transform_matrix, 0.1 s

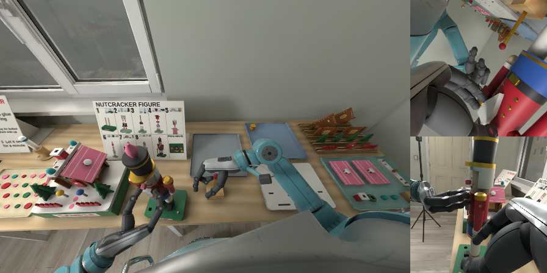R 262 -57 202, -38 56 -74, 61 75 26, 13, tips 15 27 124, 15 67 126, 6 43 74. L 284 95 236, 89 -36 26, 37 93 4, 34, tips 15 -23 124, 24 -71 126, 6 -71 126. Base. Head -16 48. Camera 111 -22 623, 64 -18 -74, -28 -96 0
right matrix: -0.700 0.606 -0.377 0.262 0.351 0.752 0.558 -0.057 0.622 0.258 -0.740 0.202; gripper: 0.013; thumb: 0.015 0.027 0.124; index: 0.015 0.067 0.126; middle: 0.006 0.043 0.074
left matrix: 0.256 0.366 0.895 0.284 -0.058 0.930 -0.364 0.095 -0.965 0.042 0.259 0.236; gripper: 0.034; thumb: 0.015 -0.023 0.124; index: 0.024 -0.071 0.126; middle: 0.006 -0.071 0.126
base: 0.000 0.000 0.000
head: -0.279 0.839

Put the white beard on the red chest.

right gripper: 0.012
left matrix: 0.256 0.366 0.895 0.279 -0.058 0.930 -0.364 0.096 -0.965 0.042 0.259 0.236
